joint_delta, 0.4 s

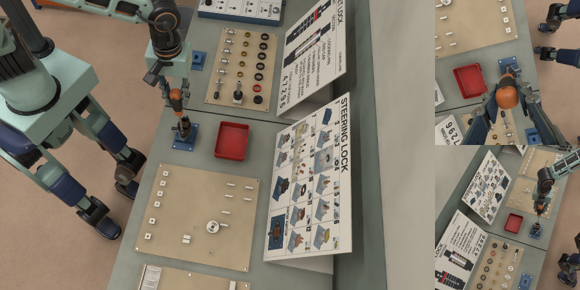R joints 29 24 65 116 -26 56 -62, 396 173 1047, 0 0 -100, -93 -36 0, 31. Torso joints 398. Base. Camera 762 -244 1768, -24 42 -87, 87 50 0

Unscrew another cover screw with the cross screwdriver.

R567597623499388557060491 B500500500
